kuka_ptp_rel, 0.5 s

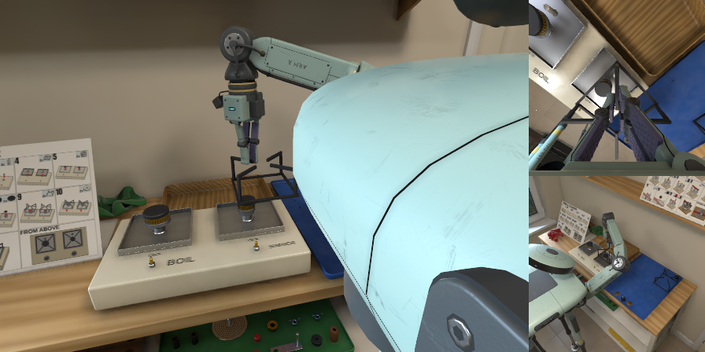R joints 29 121 -71 86 -58 108 19, 663 181 219, 0 0 -100, 74 -67 0, 6. Torso joints 581. Base. Camera 6 233 443, 91 -13 -39, -15 -99 -4

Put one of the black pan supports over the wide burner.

PTP_REL {A1 -17.19, A2 0.33, A3 -5.42, A4 -9.97, A5 -2.57, A6 0.30, A7 5.36}
GRIP(0.0)
